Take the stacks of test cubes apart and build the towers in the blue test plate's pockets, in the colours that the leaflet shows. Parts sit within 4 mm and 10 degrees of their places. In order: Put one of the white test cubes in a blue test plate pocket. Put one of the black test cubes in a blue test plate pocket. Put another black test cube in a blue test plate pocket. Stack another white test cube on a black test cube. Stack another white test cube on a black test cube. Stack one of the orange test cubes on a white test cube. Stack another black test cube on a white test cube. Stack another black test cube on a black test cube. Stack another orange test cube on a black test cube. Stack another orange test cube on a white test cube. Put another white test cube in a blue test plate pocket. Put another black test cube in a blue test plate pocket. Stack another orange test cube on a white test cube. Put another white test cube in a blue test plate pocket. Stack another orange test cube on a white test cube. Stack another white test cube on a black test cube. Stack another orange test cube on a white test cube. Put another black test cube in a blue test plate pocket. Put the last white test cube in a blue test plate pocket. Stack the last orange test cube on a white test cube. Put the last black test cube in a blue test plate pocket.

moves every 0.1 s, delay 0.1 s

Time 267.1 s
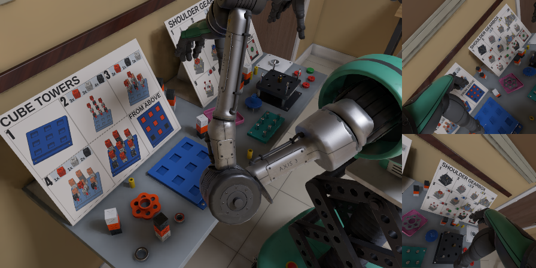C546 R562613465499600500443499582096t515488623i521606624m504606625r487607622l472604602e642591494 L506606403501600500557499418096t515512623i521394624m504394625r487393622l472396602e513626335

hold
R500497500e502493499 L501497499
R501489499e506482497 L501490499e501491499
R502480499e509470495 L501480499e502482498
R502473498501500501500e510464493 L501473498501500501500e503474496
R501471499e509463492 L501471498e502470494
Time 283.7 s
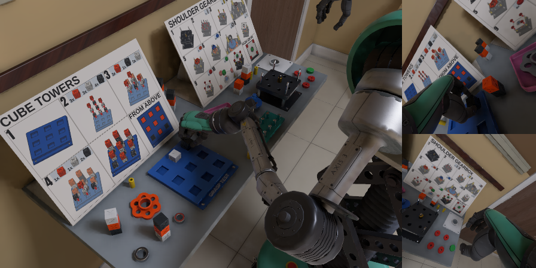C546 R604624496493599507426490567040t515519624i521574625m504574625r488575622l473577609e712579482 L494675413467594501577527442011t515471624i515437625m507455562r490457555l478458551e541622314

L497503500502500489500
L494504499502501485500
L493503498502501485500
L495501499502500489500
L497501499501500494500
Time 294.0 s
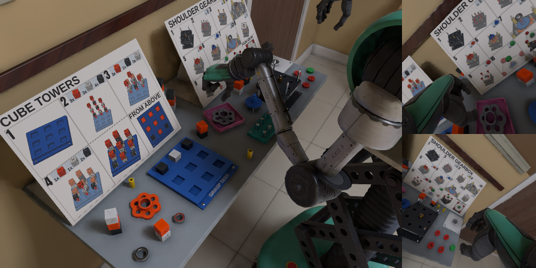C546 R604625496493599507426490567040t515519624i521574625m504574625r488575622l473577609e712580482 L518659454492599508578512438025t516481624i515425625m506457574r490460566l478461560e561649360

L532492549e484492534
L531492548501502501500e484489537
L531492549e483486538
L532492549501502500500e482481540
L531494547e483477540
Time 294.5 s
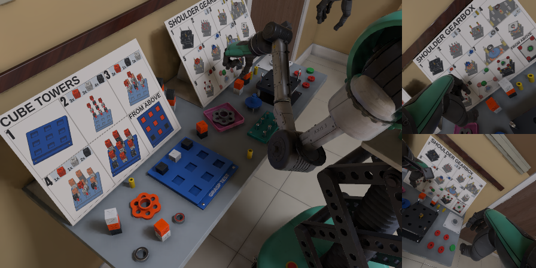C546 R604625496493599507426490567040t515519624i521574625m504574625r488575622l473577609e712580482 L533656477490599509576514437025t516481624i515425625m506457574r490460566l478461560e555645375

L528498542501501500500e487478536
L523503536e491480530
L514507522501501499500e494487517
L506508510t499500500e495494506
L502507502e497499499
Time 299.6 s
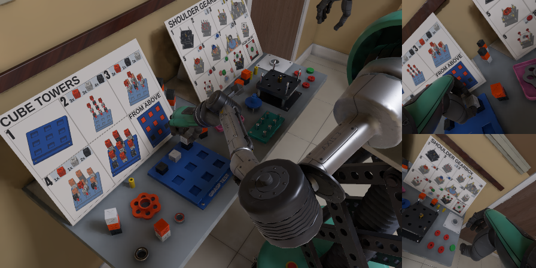C546 R604625496493599507426490567040t515519624i521574625m504574625r488575622l473577609e712580482 L492671413493599507581510442011t515473624i515438625m506455563r490457556l478458551e528602313

hold
hold
L500500500
hold
hold
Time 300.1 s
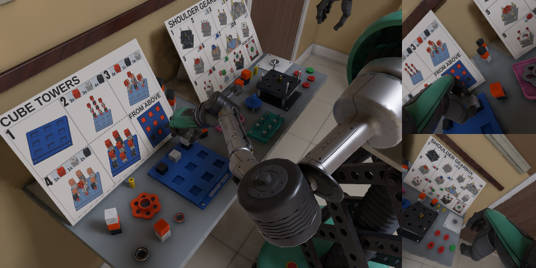C546 R604625496493599507426490567040t515519624i521574625m504574625r488575622l473577609e712580482 L492671413494600507581510442011t515473624i515438625m506455563r490457556l478458551e528602313

Lt502488497i502510497
L500500500499500501500t501496499i501504499
Lt500501500i500499500
L500500500500500500500t500501500
L500499500t500502500i500498500
L500497499t500502500i500498500
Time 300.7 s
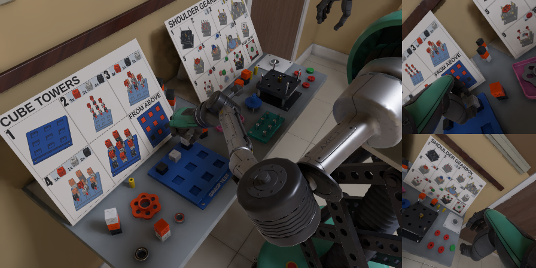C546 R604625496493599507426490567040t515519624i521574625m504574625r488575622l473577609e712580482 L492671413493600507581510442014t515475624i515436626m506455563r490457556l478458551e527602313

L500491500t500506500i500493500m500500502r500501501l500501501
L499486498t500508500i499490500m500501505r500501502l500500503
L494484489500502500500t500505500m500500506r500502506l500501503
L487485478499505500500t500502500m500500506r500501504l501502506
L479486464499509501500m500500506r500503504
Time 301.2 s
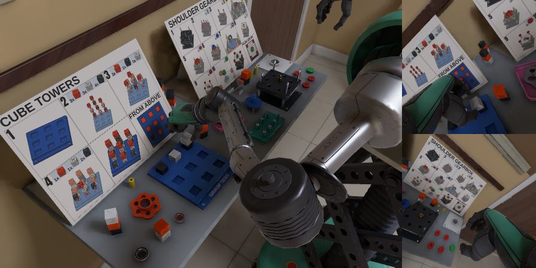C546 R604625496493599507426490567040t515519624i521574625m504574625r488575622l473577609e712580482 L490666410493600507580510440026t515482624i515426626m506456568r490459560l478459554e531600309

L472488455498512503500t500499500m500501505r500502503l500500503e536508472
L469490450497515504500r500501503l500500502e536511477
L469491450497517504500r500500502l500500502e531512484
L469492450497518505500e526514490
L470492450498518505500r500499502e520517496
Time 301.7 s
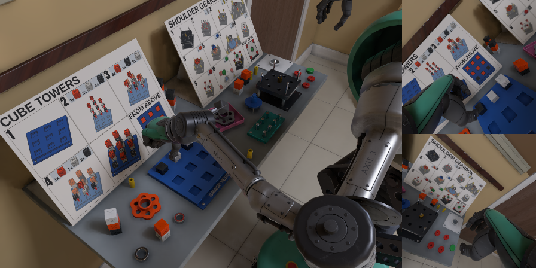C546 R604625496493599507426490567040t515519624i521574625m504574625r488575622l473577609e712580482 L475660386489599506562511423025t515481624i515425626m506457574r490461564l478461559e548605298

L470491450498519505500e511512500
L470492451499519505500
L470492451499517505500
L471494452499515504500
L473498456499512503500
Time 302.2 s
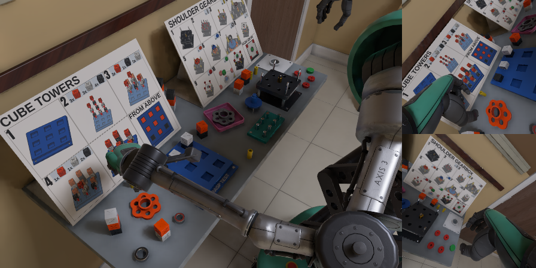C546 R604625496493599507426490567040t515519624i521574625m504574625r488575622l473577609e712579482 L460656360482598509534515407025t515481624i515425626m506457574r490460566l478461560e548609300

L478503464499509502500
L486507477499505502500
L493508489499503501500
L498507497
L500504500
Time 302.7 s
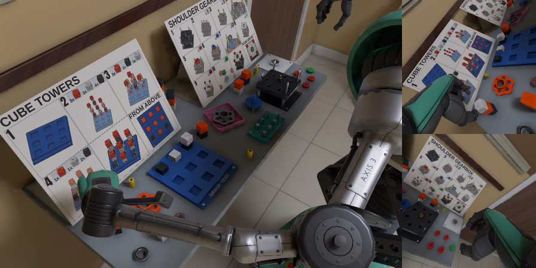C546 R604625496493599507426490567040t515519624i521574625m504574625r488575622l473577609e712579482 L451658347481598511522515404025t515481624i515425626m506457574r490460566l478461560e544610303

hold
hold
hold
L501509500t500495500i500507500
L501517499501500500500
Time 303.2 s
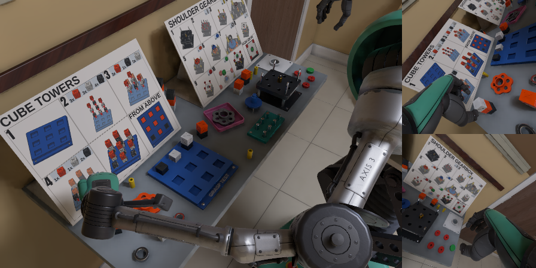C546 R604625496493599507426490567040t515519624i521574625m504574625r488575622l473577609e712579482 L451659348481598510522515404025t515481624i515425626m506457574r490460566l478461560e544610303

L501518499t500495500i500507500e500504502
L500513500t500496500i501507500
L500509500t500496500i501507500
L500504500t500496500i501507500
Lt500496500
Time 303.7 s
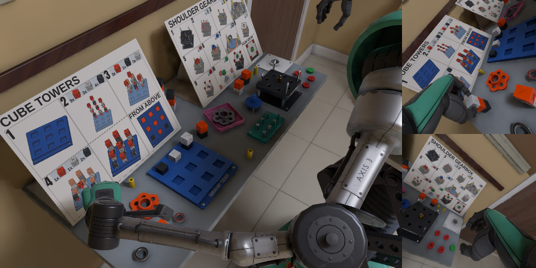C546 R604625496493599507426490567040t515519624i521574625m504574625r488575622l473577609e712579482 L451666347481597511522516404013t515474624i516436626m506457574r490460566l478461560e543612304

Lt500496499i500507498
L501495500t501490497i501512496m500500497r500500497l501500498
L502490503500499500500t501486496i502516494
L507488513500496500500t501485496i502514495m500500497r500500497l501500497
L513491523500493500500t501483496m500500497r500500497l501500497
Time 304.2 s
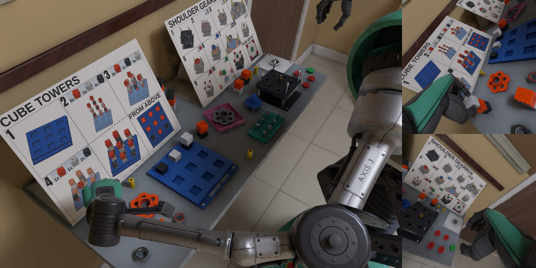C546 R604625496493599507426490567040t515519624i521574625m504574625r488575622l473577609e712579482 L453664349480598511525515404011t515474624i515439625m507457571r490460563l479461557e545612303

L518494533500488500500m500500497r500500497
L521497538500483500500i502514496m500500497r500500497l500500498e516494487
L521499539500481500500t502485496m500500497r500500497l500500498e514494489
L521501536501481500500e512505497
L519500535501481500500t502485496i503515495m500500497r500499497l500499498e510513503
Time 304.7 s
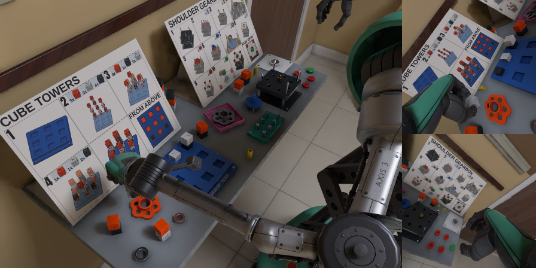C546 R604624496493599507426490567040t515519624i521574625m504574625r488575622l473577609e712580482 L463662367479598504550514415010t515473624i515438626m507456567r491460559l479461554e553611298

L519501534501481500500
L519503535501481500500m500500497l500499498
L520504536500481500500
L519507535500483501500m500499498r499499499l500499499
L516510531500486501500
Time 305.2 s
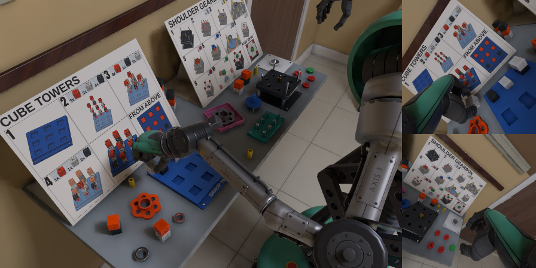C546 R604625496493599507426490567040t515519624i521574625m504574625r488575622l473577609e712579482 L472664384479598498573514434010t515473624i516439626m507456564r491459557l479459552e555620303

L510511520500492500500
L504509508500497500500r500498499
L501507501
hold
L500501500
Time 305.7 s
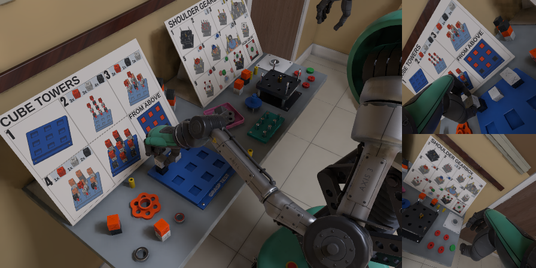C546 R604625496493599507426490567040t515519624i521574625m504574625r488575622l473577609e712579482 L476668391479598496580515441011t515473624i516439626m507455563r490457556l478459551e555628309

hold
hold
hold
L499502500499498499500
L499504501498496498500
L499505501498497498500
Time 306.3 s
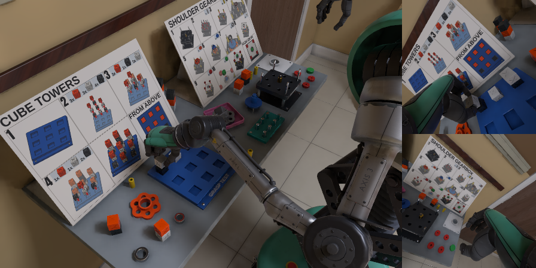C546 R604625496493599507426490567040t515519624i521574625m504574625r488575622l473577609e712579482 L476669391479598495580514442011t515473624i516439626m507455563r490457556l478459551e555628310

L500505500
L500504500
L500503500
hold
hold
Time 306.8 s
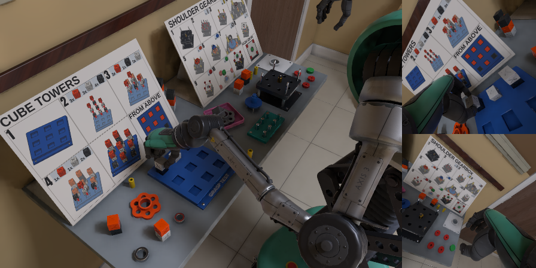C546 R604625496493599507426490567040t515519624i521574625m504574625r488575622l473577609e712579482 L476671391481598493582512444011t515473624i516439626m507455563r490457556l478459551e554629311

L500500500t501492498i500507498
Lt500501500i500501500
L500500500499499500500i500499500
Lt500501500i500499500
L500499500500500500500t500502500i500498500
L500497500t500503500i500497500
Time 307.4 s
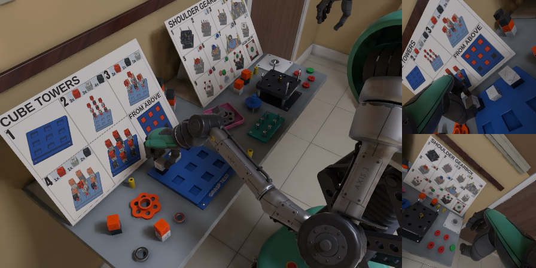C546 R604625496493599507426490567040t515519624i521574625m504574625r488575622l473577609e712579482 L476671391481598492582511444014t515475625i516437626m507455563r490457556l478459551e554629312

L501492500t500508500i500489499m500501504r500502504l500501502
L503487501m500501506l501502505
L509485509501500500500t500504500r500502507l500501504e495497499
L516486519501501499500t501500500i499497500m499500506e493500504
L524489533501501499500t500499500m499500506r500500504l500500502e491506512
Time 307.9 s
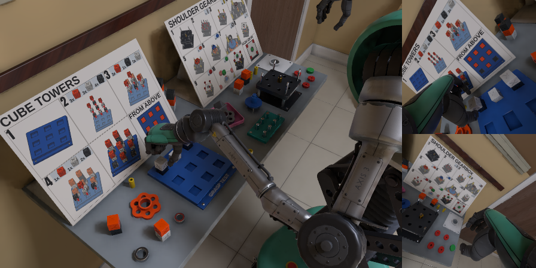C546 R604625496493599507426490567040t515519624i521574625m504574625r488575622l473577609e712580482 L478666393481598493582512444026t515482625i516426625m507456568r490459561l478460555e552628312

L529492543501501499500r500500502
L532495548502502499500r500500502
L532497548502502499500r500500502l500500502
L532497548502502499500
L532497549503503499500
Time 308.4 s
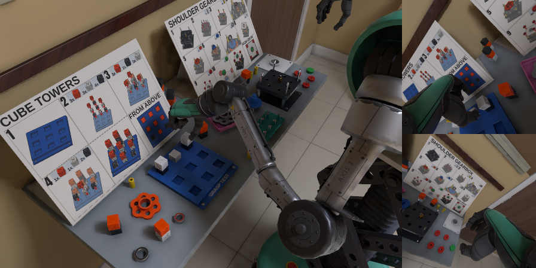C546 R604625496493599507426490567040t515519624i521574625m504574625r488575622l473577609e712580482 L494663416483598496581512442026t515482625i515425625m506457574r490459565l478460558e547635325

L532497549503503498500
L532498548503503498500
L532498548503503498500l501501501
L532498548503503498500
L532497549503503498500
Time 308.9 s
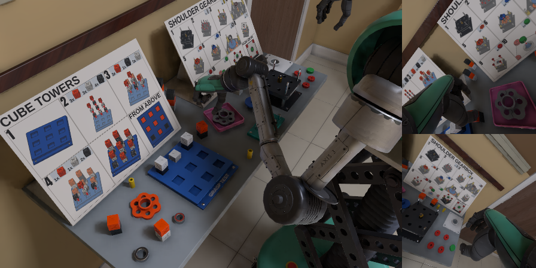C546 R604625496493599507426490567040t515519624i521574625m504574625r488575622l473577609e712580482 L509662439485599501578512439026t515482625i515425625m506457574r490459566l478460559e547642342

L532497549503503499500
L532498548503503499500
L532498548503503498500e509502542
L532497548503502498500e509499542
L532497548503502499500e509496542
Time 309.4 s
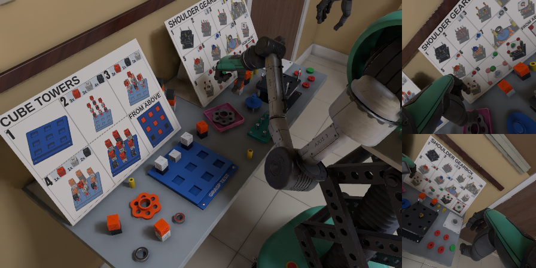C546 R604625496493599507426490567040t515519624i521574625m504574625r488575622l473577609e712580482 L527661467489599506575513435026t515482625i515425625m506457574r490459566l479461560e553645369

L532498549503502499500e501490541
L531500548502502499500e491483540
L526503544502502499500e488480536
L519507536e495484529
L509510523
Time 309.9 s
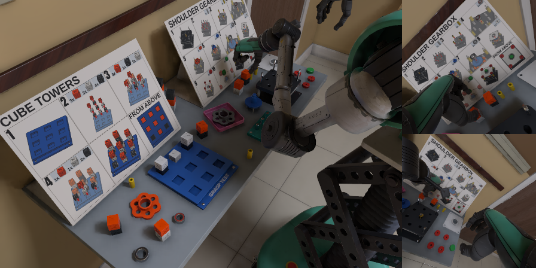C546 R604625496493599507426490567040t515519624i521574625m504574625r488575622l473577609e712579482 L543661491490599510573514433026t515482625i515425625m506457574r490459566l479461560e551638389

L502510511
L499507503
L499504500
hold
hold
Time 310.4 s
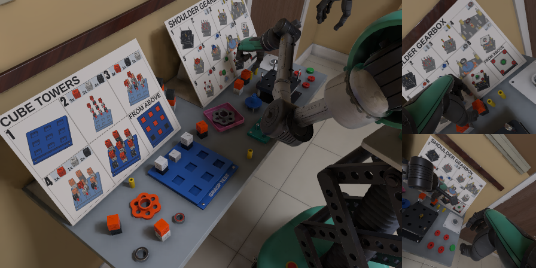C546 R604625496493599507426490567040t515519624i521574625m504574625r488575622l473577609e712580482 L544665496490599510573514433026t515481625i515425625m506457574r490459566l479461560e552637391

hold
L500509499t500497500i500503500
L501517498t500495500i500505500
L501519498500501500500t500495500i500505500
L501514499t500495500i500505500
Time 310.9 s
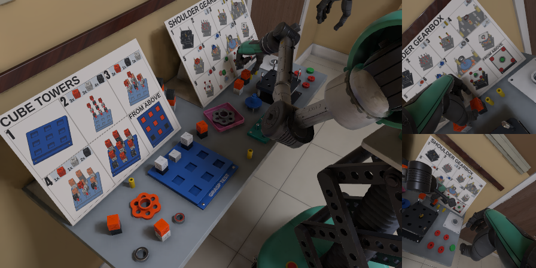C546 R604625496493599507426490567040t515519624i521574625m504574625r488575622l473577609e712580482 L545669495491599510573514433021t515478625i515428625m506457574r490459566l479461560e553638389

L500509500t500495500i500505500
Li500505500
L500501500t500495500i500505500
Lt500495500i500505500
Lt500495500i500506500
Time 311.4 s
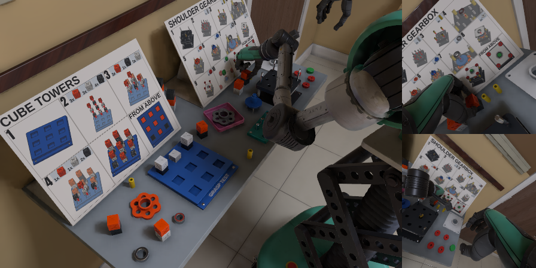C546 R604625496493599507426490567040t515519624i521574625m504574625r488575622l473577609e712580482 L545672495491599511573514433012t515472625i516434626m506457574r490459566l479461560e553639389

Lt500496498i500506498
L500494499t501491497i501511497m500500497r500500497l500500498
L499487498t501486495i502515495l501500497e494498500
L494480491t501485496i502513496e486496495
L489477482500499500500t501484496i502514496m500500497r500500497l501499497e483497487
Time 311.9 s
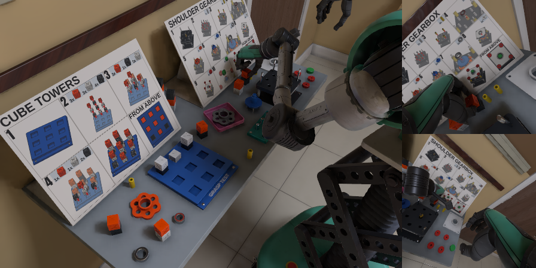C546 R604625496493599507426490567040t515519624i521574625m504574625r488575622l473577609e712580482 L544669494491599511573514433010t515471624i515436625m506456571r490459563l479461557e550638388

L481480470m500500497e481500475
L474486459500498499500m500500497r500500497l500500498e480503464
L470492453m500500497r500500497l500500498e479502456
L469494451500498500500
L469496451500498500500m500500497r500499497l500499498
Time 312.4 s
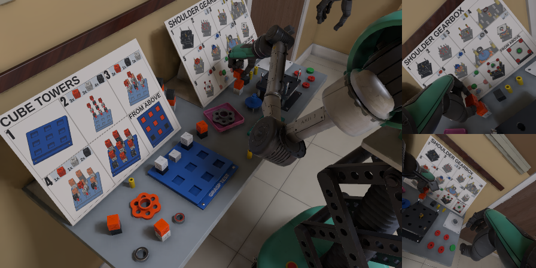C546 R604625496493599507426490567040t515519624i521574625m504574625r488575622l473577609e712580482 L534662478491599511574514434009t515471624i515436626m506456568r490459560l479461554e542639375

L469497451499498500500
L469497451499498500500m500500497l500499498
L469497451499498500500m500499498r499499498
L469497450500497500500e486478448
L469497451500497500500
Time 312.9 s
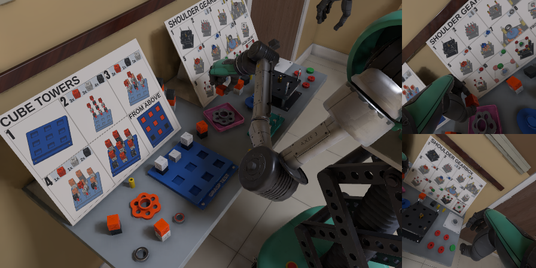C546 R604625496492599507426490567040t515519624i521574625m504574625r488575622l473577609e712580482 L516660451490599511577514437010t515471624i515436626m506456563r490458557l479459551e533632343

L469497451m500499499r500499499l500499499
L470497451499498500500
L470497451499498500500
L471498453
L474502459500499500500
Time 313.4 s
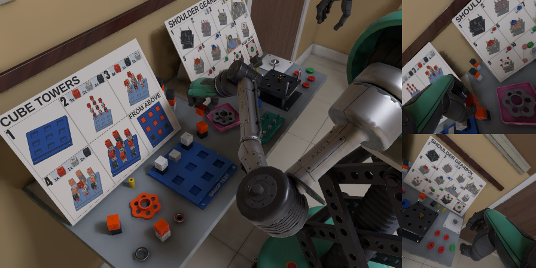C546 R604625496492599507426490567040t515519624i521574625m504574625r488575622l473577609e712580482 L502659427490599510579514440010t515471624i515436626m506455562r490457555l478458550e530617322

L479507466
L486510478
L493510490
L498507497
L500504499
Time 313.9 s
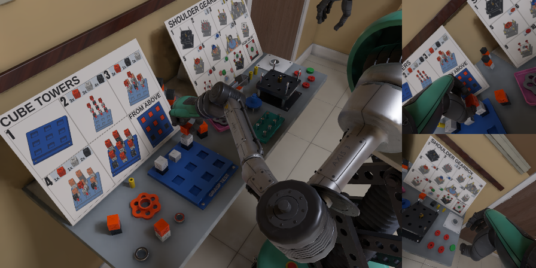C546 R604625496493599507426490567040t515519624i521574625m504574625r488575622l473577609e712580482 L492662413490599511580514441010t515471624i515436626m506455562r490457555l478458550e535610310

hold
L500500500
hold
hold
L501502500499499499500
L501503500498499498500
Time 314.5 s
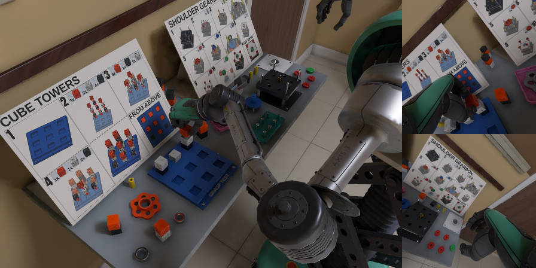C546 R604625496493599507426490567040t515519624i521574625m504574625r488575622l473577609e712580482 L492663413490599510580514442010t515471624i515436626m506455562r490457555l478458550e535610310

L501504500
L500504500
L500503500
L500502500
hold
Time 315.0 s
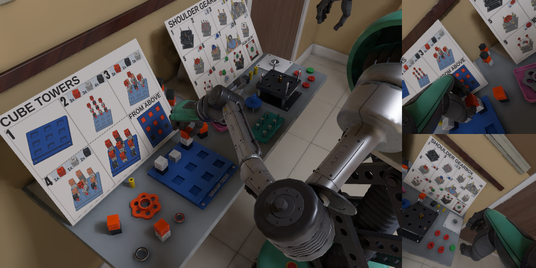C546 R604625496493599507426490567040t515519624i521574625m504574625r488575622l473577609e712580482 L493665413492599508580512442010t515471624i515436626m506455562r490457555l478458550e534610311

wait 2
Lt500493498i501508498
Lt500501500i500501500
Li500499500
Lt500501500i500498500
L500499499t500501500i500498500
L500497499t500502500i500497500
L501492500t500508500i500492500m500501504r500501504l500501503
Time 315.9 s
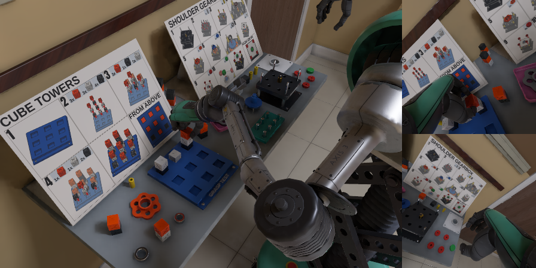C546 R604625496493599507426490567040t515519624i521574625m504574625r488575622l473577609e712580482 L493665413492599508581512442014t515473624i515434626m506455562r490457555l478458550e534610311

L502487502m500500505
L506486511499500500500m500501508r500502507l501502506e489494507
L512489521498501500500m500501508r500501504l500501503e480493518
L517494529497500501500e481506527
L521498534496500502500m500500502r500500502l500500502e492530536
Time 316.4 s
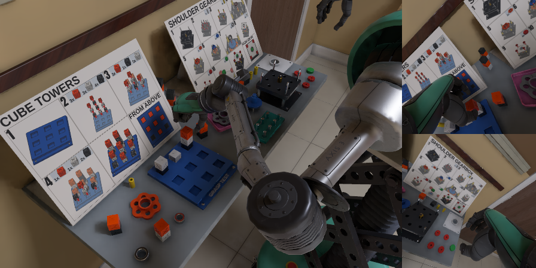C546 R604624496493599507426490567040t515519624i521574625m504574625r488575622l473577609e712579482 L495660417492599507580511441025t514481624i515426626m506456570r490459562l478460556e530608314

L525501541494501503500m500500502r500500502e499544546
L529503546493502503500r500500502
L531503550492502504500r500500502l501500502
L532504551491502504500r500500502
L532504551491502505500
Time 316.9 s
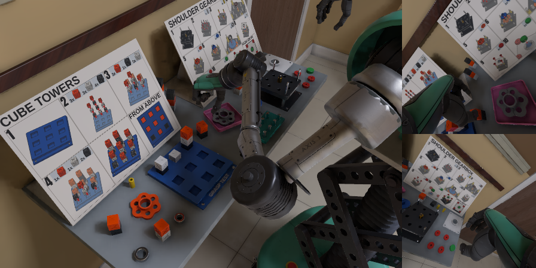C546 R604625496493599507426490567040t515519624i521574625m504574625r488575622l473577609e712579482 L510661440486599494578508438025t514481624i515425626m506457574r490459565l479460558e530630347

L532504551491503505500l500501501
L531504550490503505500
L531504550490502505500
L532504550491502505500
L532504550492503505500e521490560
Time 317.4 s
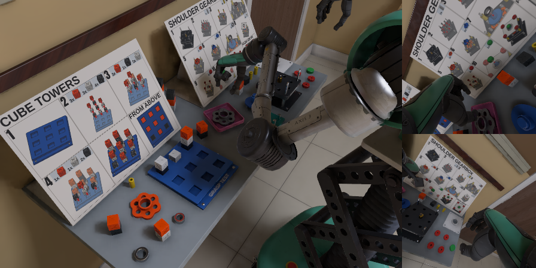C546 R604625496493599507426490567040t515519624i521574625m504574625r488575622l473577609e712579482 L526663466476594477575503434025t514481624i515425626m506457574r490459566l478461560e540634381

L531505549493502505500e521483557
L530506549493502505500
L528508545495502504500
L525512539496502502500
L518514527498501501500e523483528
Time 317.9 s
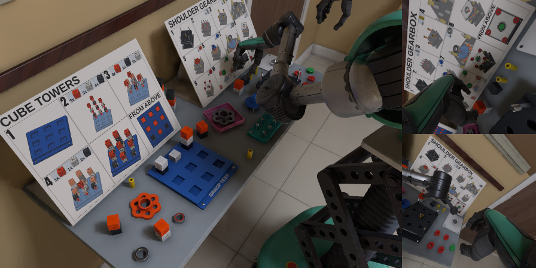C546 R604625496493599507426490567040t515519624i521574625m504574625r488575622l473577609e712580482 L540665488468589467573501431025t514481624i515425626m506457574r490459566l478461560e551627404

L509513514e510488515
L501510504e500495504
L499507500e497498501
Le497499500
L500501500
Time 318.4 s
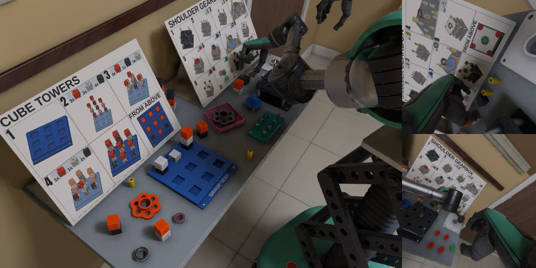C546 R604625496493599507426490567040t515519624i521574625m504574625r488575622l473577609e712579482 L545671496466587465572500431025t514481624i515425626m506457574r490459566l479461560e557621412

hold
hold
hold
L500509500500501500500t501495500i500507500e498499501
L500518500499502501500e498497501
